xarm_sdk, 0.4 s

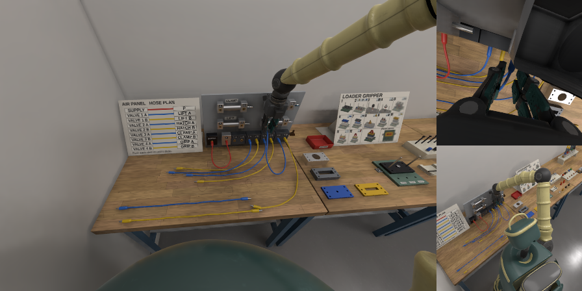R 735 -178 186, 11 2 -99, 18 -98 0, 24. Head 6 43. Camera 133 8 610, 73 7 -68, 10 -100 0
arm.set_servo_cartesian([735.4, -177.6, 186.2, 179.9, -6.2, 10.2])
arm.set_gripper_position(181)
head.move(5.6, 43.0)

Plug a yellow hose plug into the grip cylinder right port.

arm.set_servo_cartesian([724.2, -179.3, 215.3, 179.9, -6.2, 10.2])
arm.set_gripper_position(177)
head.move(5.5, 42.9)
